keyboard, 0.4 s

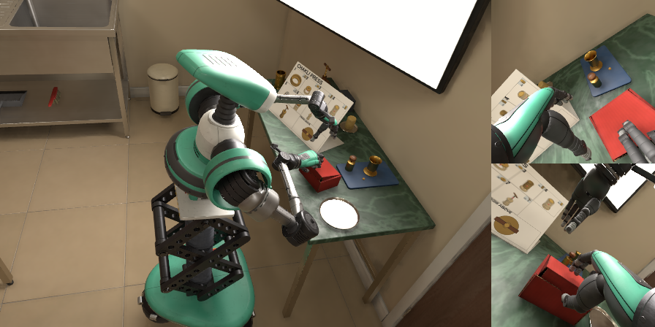R 397 1068 1147, 48 84 24, 75 -54 39, 46, tips 15 16 124, 23 78 125, 6 77 125, -10 40 66, -21 39 59. L 443 987 1249, -8 100 -2, -91 -9 -41, 96, tips 15 13 123, 21 -105 125, 4 -106 125, -13 -106 121, -28 -104 102. Base. Camera 1920, 7 68 73, 100 -10 0

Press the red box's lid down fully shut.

R> d1 f21 s14 k1 j3
